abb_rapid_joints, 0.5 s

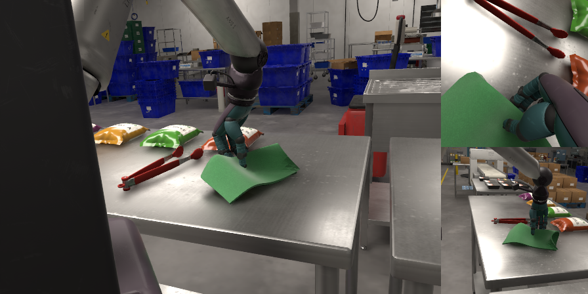R joints 53 37 1 88 19 53 -87, 385 -368 36, -33 -13 -93, 86 37 -36, 8, tips 15 33 125, 21 57 126, 4 55 126, -13 50 122, -28 52 109. Torso joints 677. Camera -332 -66 297, 90 -33 -27, -36 -93 -7
MoveAbsJ [53.5,37.2,1.1,87.8,19.0,53.1,-87.0], vmax, fine, tool0;
g_MoveTo 8.1;
Set_thumb [15.3,32.9,125.5];
Set_index [21.5,57.2,126.0];
Set_middle [4.4,54.7,125.6];
Set_ring [-13.2,50.1,122.0];
Set_little [-27.7,51.7,109.5];
Set_torso [677.2];

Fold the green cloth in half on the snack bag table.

MoveAbsJ [53.7,37.3,1.2,87.8,19.2,53.0,-87.2], vmax, fine, tool0;
g_MoveTo 37.2;
Set_thumb [15.4,20.0,124.2];
Set_index [20.6,73.4,125.6];
Set_middle [4.1,72.9,124.9];
Set_ring [-12.3,70.8,121.9];
Set_little [-27.9,73.0,109.6];
